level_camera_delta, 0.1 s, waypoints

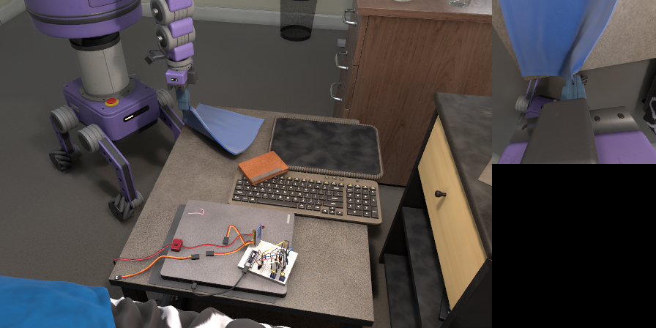R -180 633 980, 0 100 -1, -17 -1 -99, 4. Camera 1153, 0 66 75, 100 0 0

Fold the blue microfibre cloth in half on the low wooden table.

R510510570500501500496
